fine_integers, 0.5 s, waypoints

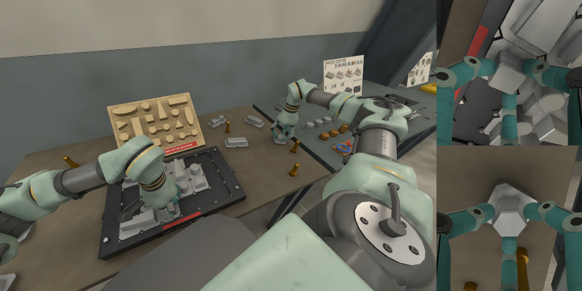R 404 -642 8, 0 0 -100, -67 -74 0, 36, tips 0 -26 146, 23 13 147, -22 13 147. L 348 -25 33, 1 0 -100, 64 77 0, 34, tips 0 25 146, 21 -12 146, -22 -12 146. Base. Camera 94 -49 493, 61 -40 -69, -55 -84 0
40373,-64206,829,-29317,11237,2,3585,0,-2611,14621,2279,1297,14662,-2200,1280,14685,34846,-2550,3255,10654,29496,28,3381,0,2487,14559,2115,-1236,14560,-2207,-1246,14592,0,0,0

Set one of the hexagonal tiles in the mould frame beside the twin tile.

40380,-64229,859,-29362,11106,21,1311,0,182,13270,-1116,-667,12345,1250,-715,12288,35908,-338,6370,11913,29037,37,4680,0,3159,14585,2689,-1562,14589,-2839,-1618,14640,2,-6,5
